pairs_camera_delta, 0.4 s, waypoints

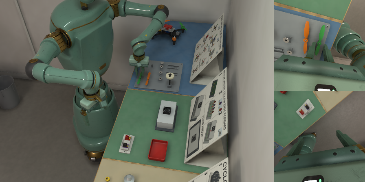R -182 108 1273, 4 73 68, -60 56 -56, 110. L 18 -106 1723, 4 72 69, -97 -12 19, 26. Base. Camera 2006, -4 -73 -68

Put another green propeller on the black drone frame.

R: position x=+0 y=+0 z=+0 | L: position x=+1 y=+5 z=+4 rotation rx=-0.3 ry=+0.1 rz=+0.0 | base forward=+0 left=+0 turn_left=+0.0
